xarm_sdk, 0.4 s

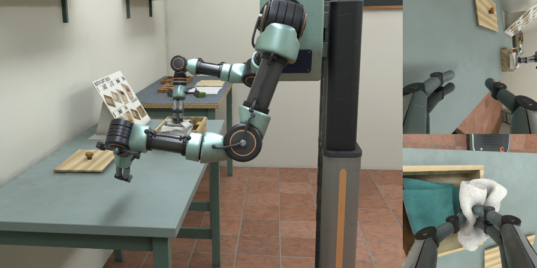R 470 -443 118, 0 26 -97, 1 97 26, 7, tips 0 -13 144, 12 11 146, -12 11 145. L 521 141 111, 15 -79 -60, -21 -61 76, 50, tips 0 34 146, 12 -33 147, -12 -33 147. Base. Camera 110 1551 563, 13 -96 -24, -99 -13 -2
right.set_servo_cartesian([470.3, -443.3, 118.4, 164.9, 0.0, 179.5])
right.set_gripper_position(47)
right.move_thumb(0.0, -13.0, 144.1)
right.move_index(11.5, 10.9, 145.7)
right.move_middle(-11.5, 11.2, 145.5)
left.set_servo_cartesian([521.4, 141.0, 111.3, 128.1, -14.9, -0.9])
left.set_gripper_position(337)
left.move_thumb(0.0, 34.2, 145.6)
left.move_index(11.5, -32.9, 146.8)
left.move_middle(-11.5, -33.1, 146.8)
base.move(0.0, 0.0, 0.0)

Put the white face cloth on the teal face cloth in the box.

right.set_servo_cartesian([470.0, -451.9, 110.9, 166.1, 0.0, 179.5])
right.set_gripper_position(1)
right.move_thumb(0.0, 4.7, 135.2)
right.move_index(11.5, -3.7, 139.1)
right.move_middle(-11.5, -1.5, 140.3)
left.set_gripper_position(336)
left.move_thumb(0.0, 34.9, 145.6)
left.move_index(11.5, -32.5, 146.7)
left.move_middle(-11.5, -32.7, 146.7)
base.move(-0.1, 0.2, 0.0)
